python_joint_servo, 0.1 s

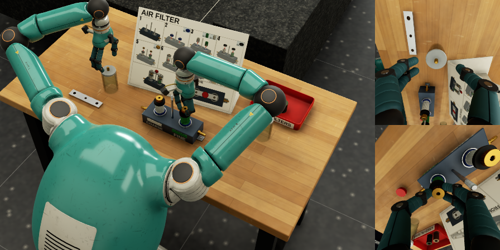R joints 137 56 -78 116 115 -89 34, 394 -45 965, 0 0 -100, 56 83 0, 18, tips 0 -18 145, 12 17 146, -12 17 146. L joints 119 95 -65 114 -68 102 50, 438 310 988, 1 -1 -100, 100 0 1, 74, tips 0 46 146, 12 -45 146, -12 -45 146. Torso joints 355. Base. Camera -653 -660 2337, 55 32 -77, 50 -86 0
right.servo_j([2.392, 0.971, -1.354, 2.020, 2.001, -1.561, 0.598])
right.gripper.move(0.018)
right.move_thumb(0.000, -0.018, 0.145)
right.move_index(0.012, 0.017, 0.146)
right.move_middle(-0.012, 0.017, 0.146)
left.servo_j([2.078, 1.663, -1.132, 1.988, -1.185, 1.780, 0.867])
left.gripper.move(0.074)
left.move_thumb(0.000, 0.046, 0.146)
left.move_index(0.012, -0.045, 0.146)
left.move_middle(-0.012, -0.045, 0.146)
torso.move(0.355)
base.move(0.000, 0.000, 0.000)

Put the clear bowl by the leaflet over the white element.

right.servo_j([2.388, 0.969, -1.347, 2.018, 1.999, -1.568, 0.554])
right.gripper.move(0.009)
right.move_thumb(0.000, -0.008, 0.141)
right.move_index(0.012, 0.010, 0.144)
right.move_middle(-0.012, 0.009, 0.144)
left.gripper.move(0.075)
left.move_index(0.012, -0.046, 0.146)
left.move_middle(-0.012, -0.046, 0.146)
